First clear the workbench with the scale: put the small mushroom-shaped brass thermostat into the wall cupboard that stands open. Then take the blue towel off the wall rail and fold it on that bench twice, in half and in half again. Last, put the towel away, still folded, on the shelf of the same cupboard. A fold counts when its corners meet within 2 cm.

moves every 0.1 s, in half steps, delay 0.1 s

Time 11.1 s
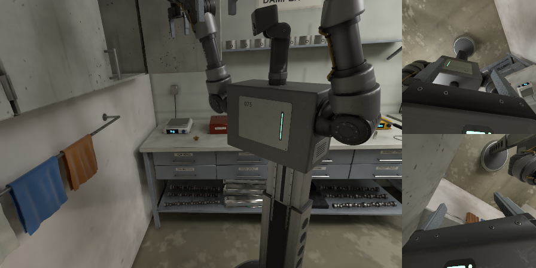C521 R474478547500600500564500423110e501459486 L511478411500600500435500576110e574462390

hold
E490507
E465523
E431546
E399567
E381580
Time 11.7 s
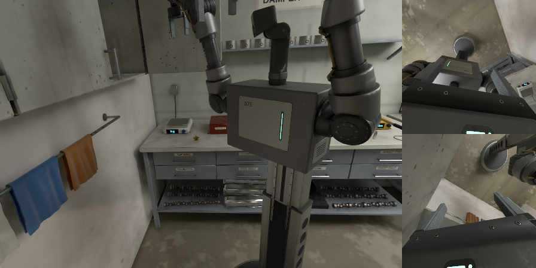C521 R474478547500600500564500423110e501459486 L511478411500600500435500576110e574462390

E381580
E400567
E435543
hold
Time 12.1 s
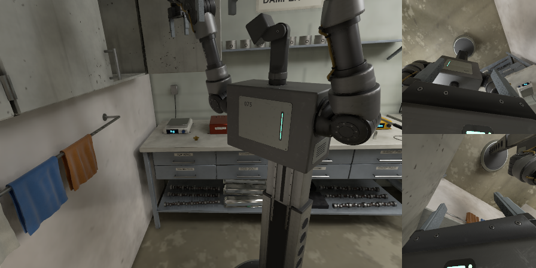C521 R474478547500600500564500423110e501459486 L511478411500600500435500576110e574462390

hold
hold
L500500500
hold
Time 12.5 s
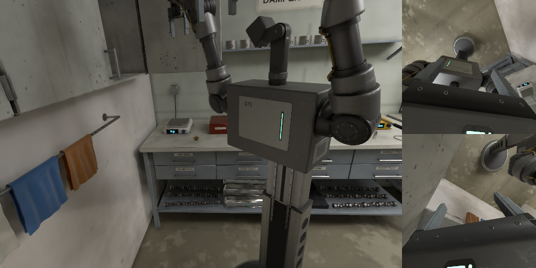C521 R474478547500600500564500423110e501459486 L511478411500600500435500576110e574462390

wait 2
R501504499 L501504499
R501512499e500512500 L501512499e500512500
R501524499e500526500 L501524499e500526500
R500534500e499540501 L500534500e499540501
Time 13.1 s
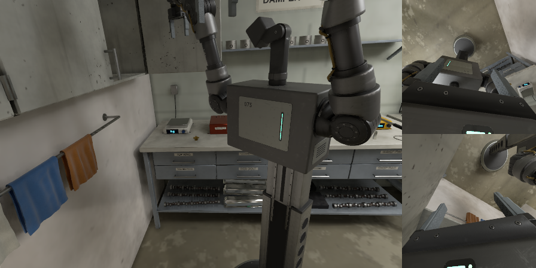C521 R474480547500600500564500423110e501459486 L511479411500600500435500576110e575462390

R500544500e500544500 L500544500e500544500
R500554500e501546499 L499554501e504546499
R500560500e504546496 L500560500e507546496
R500554500e503546497 L501554499e504546499
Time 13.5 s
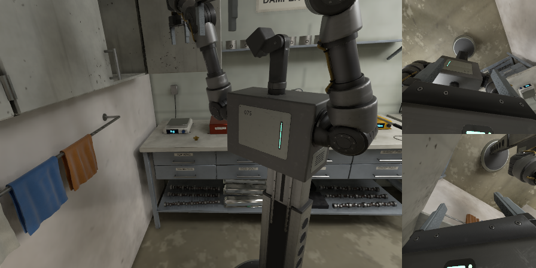C521 R474489547500600500564500423110e501467486 L511489411500600500435500576110e575470390

R501546499e500546500 L501548499e501546499
R501544499e500548500 L501546499e500546500
R500546500e500546500 L500546500e500546500
R500546500e500546500 L500544500e500546500
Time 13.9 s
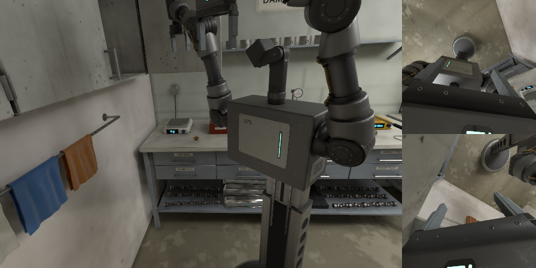C521 R474498546500600500564500423110e502476485 L511498411500600500435500576110e575479389

R500544500e500546500 L500542500e499546501
R500544500e500546500 L501546501e500546500
R501544499e500546500 L500546500e500546500
R501544499e500546500 L501544499e500546500
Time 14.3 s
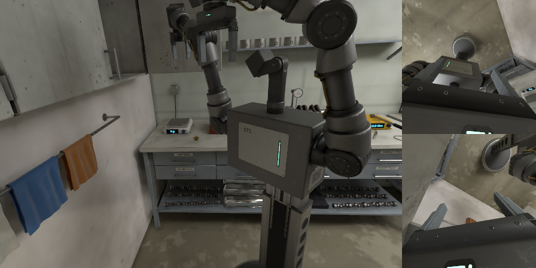C521 R474507547500600500564500423110e502485485 L511507411500600500435500576110e575487390

R501546499e500546500 L501544499e500546500
R500546500e499548501 L500546500e500548500
R500546500e499548501 L500546500e500548500
R500546500e499548501 L500546500e499548501
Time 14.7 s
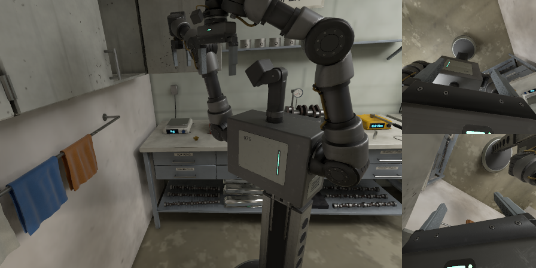C521 R474516546500600500564500423110e502493485 L511515411500600500435500576110e576496390

R501548501e500548500 L500550500e500548500
R501546501e500548500 L500546500e500548500
R500546500e500546500 L501546499e500546500
R500546500e500546500 L503546500e500546500
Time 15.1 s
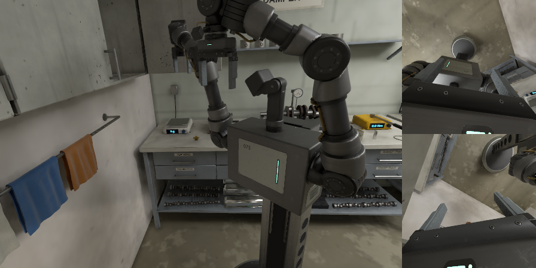C521 R474525547500600500564500423110e502503485 L511524411500600500435500576110e575505390

R500546500e500546500 L501548501e501546499
R501546499e500546500 L500546500e500548500
R501540499e499548501 L500540500e496548501
R501532499e496546504 L500530500e492548503
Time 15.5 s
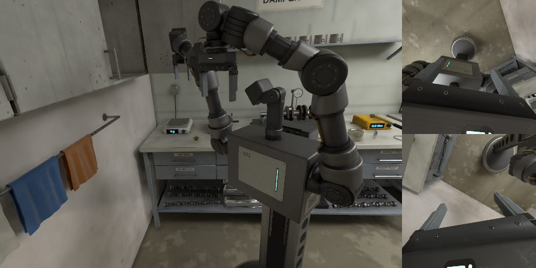C521 R474533547500600500564500423110e502511485 L511533411500600500435500576110e576514390

R500520500e496532504 L500520500e493534501
hold
hold
hold
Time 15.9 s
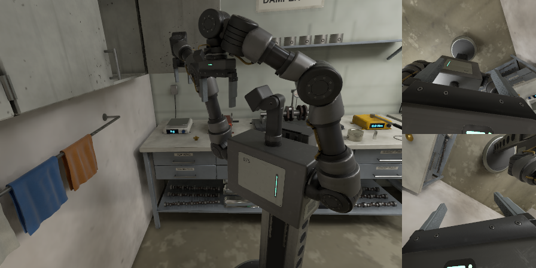C521 R474537547500600500564500423110e501518486 L511537411500600500435500576110e574521390

hold
hold
R500508500501500499500
R500542508510500487500
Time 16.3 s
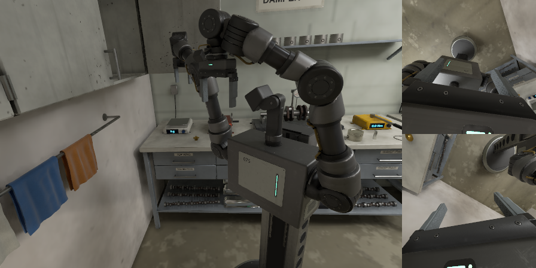C521 R474537547500600500564500423110e501518486 L511537411500600500435500576110e574521390

R500578514518500476497
R499604518524498467500
R497608520528498466496
R499610527528496466500
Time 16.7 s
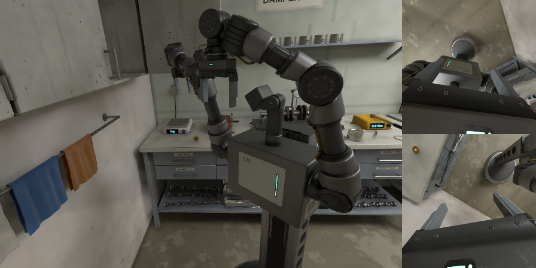C521 R474552549515598511565499424106e498519480 L511537411500600500435500576110e574521390

R501610533528494469500
R503610542528488472500e501500504
R501608549527484476496e489504503
R500606559524480479500e467510499
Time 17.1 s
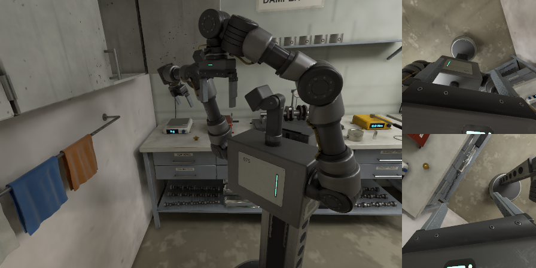C521 R474573556533589530568499427102e497520478 L511537411500600500435500576110e574521390

R496604566521478484500e448516499
R493600575520474489500e434522504
R492596579517474494497e424530511
R492592588513472499500e419534527
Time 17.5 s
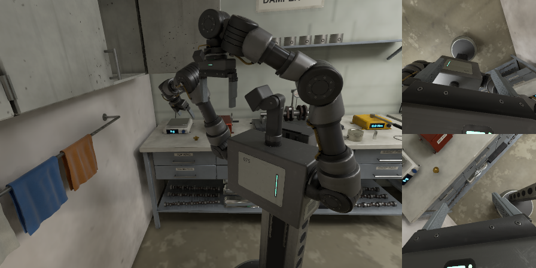C521 R473592569536580547578501438099e488522478 L511537411500600500435500576110e574521390

R490586592510472501500e432528551
R490580598511472503500e442526569
R490574603510474504496e448526581
R495566607511474506500e446534585
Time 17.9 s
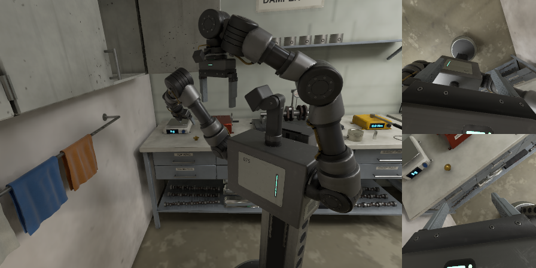C521 R471608586527577558588504453095e475528487 L511537411500600500435500576110e574521390

R495560613511474506500e452538593
R499554615513474504500e455544596
R503550616514476503496e458550599
R510544620516476501500e456560598
